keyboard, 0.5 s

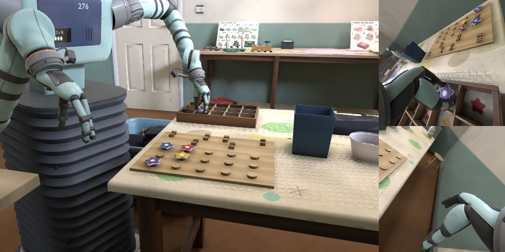R -218 193 545, 0 100 0, 77 0 -64, 81, tips 13 -10 103, 18 89 104, 3 89 105. L 44 315 1115, -5 100 -1, -59 -2 81, 21, tips 13 -16 104, 12 -62 105, 6 -38 53. Base. Camera 364, 0 32 95, 100 0 0

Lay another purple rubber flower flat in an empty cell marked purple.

L> d1 f1 w2 e1 l1 x15
